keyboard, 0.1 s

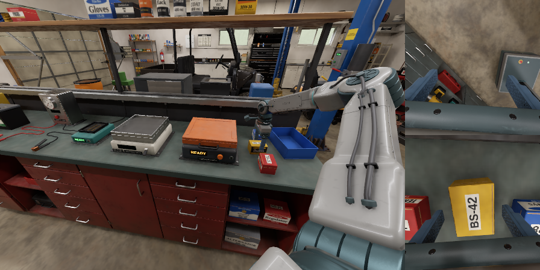R 315 453 684, 0 100 0, 4 0 100, 93. L -729 217 -135, 0 100 0, 81 0 58, 110. Camera 513, 0 51 86, 100 0 0

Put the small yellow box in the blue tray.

R> f7
